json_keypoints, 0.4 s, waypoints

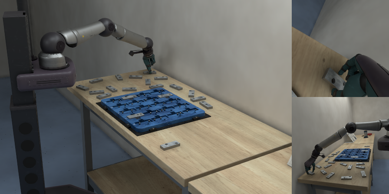R 664 484 16, 25 -3 -97, 10 100 -1, 22, tips 15 21 124, 15 72 125, 6 43 74, -10 40 66, -22 39 59. Base. Camera -7 -1902 810, 24 90 -37, 97 -26 0
{"arm": {"points": [633.9, 487.0, 131.7, 661.6, 462.7, 15.6, 665.7, 504.5, 15.4], "thumb": [15.0, 20.7, 124.4], "index": [15.3, 72.0, 125.5], "middle": [5.8, 43.5, 73.6], "ring": [-10.1, 40.1, 66.1], "little": [-21.6, 39.1, 59.3]}, "base": [0.0, 0.0, 0.000]}

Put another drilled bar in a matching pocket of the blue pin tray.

{"arm": {"points": [633.7, 486.6, 127.7, 662.5, 473.1, 11.6, 664.5, 493.4, 11.5], "thumb": [15.1, 29.1, 124.5], "index": [15.5, 62.2, 125.6], "middle": [5.8, 43.5, 73.8], "ring": [-10.2, 40.1, 65.6], "little": [-21.4, 39.2, 59.2]}, "base": [0.1, -0.2, 0.000]}
